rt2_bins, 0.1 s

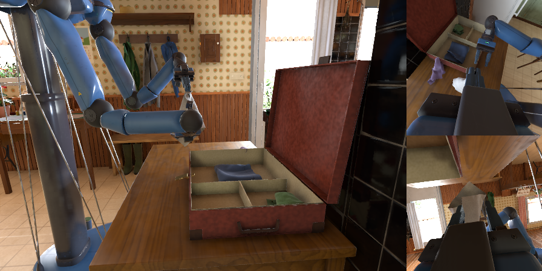R 476 -105 166, -13 90 -41, -99 -16 -3, 50. L 494 36 351, 18 -77 -61, -97 -24 1, 2. Base. Camera 505 -1019 388, 5 97 -24, 100 -6 -2

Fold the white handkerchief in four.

0 128 127 127 119 122 124 168 128 130 123 128 128 131 255 128 128 128
